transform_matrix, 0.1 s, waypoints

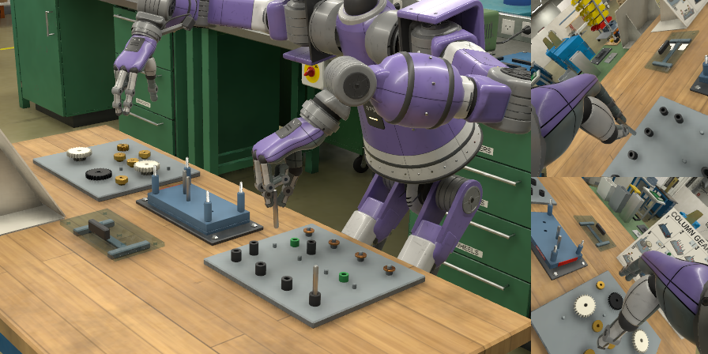R 476 -267 162, 1 -1 -100, 90 43 0, 96, tips 15 -12 123, 24 106 124, 6 106 125, -10 41 66. L 576 307 147, 4 -2 -100, -91 41 -5, 0, tips 15 -35 124, 17 -53 126, 7 -44 65, -10 -42 57. Base. Camera 1408 1311 662, -59 -73 -34, -78 63 1
right matrix: -0.431 0.902 0.006 0.476 0.902 0.431 -0.005 -0.267 -0.007 0.003 -1.000 0.162; gripper: 0.096; thumb: 0.015 -0.012 0.123; index: 0.024 0.106 0.124; middle: 0.006 0.106 0.125; ring: -0.010 0.041 0.066
left matrix: -0.415 -0.909 0.042 0.576 -0.910 0.415 -0.018 0.307 -0.001 -0.046 -0.999 0.147; gripper: 0.000; thumb: 0.015 -0.035 0.124; index: 0.017 -0.053 0.126; middle: 0.007 -0.044 0.065; ring: -0.010 -0.042 0.057
base: 0.000 0.000 0.000

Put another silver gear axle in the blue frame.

right matrix: -0.421 0.907 0.009 0.476 0.907 0.421 -0.001 -0.267 -0.005 0.008 -1.000 0.162; thumb: 0.016 -0.012 0.123
left matrix: -0.416 -0.909 0.038 0.540 -0.909 0.416 -0.019 0.159 0.002 -0.042 -0.999 0.157; thumb: 0.016 -0.043 0.122; index: 0.018 -0.043 0.123; middle: 0.007 -0.045 0.063; ring: -0.010 -0.042 0.056
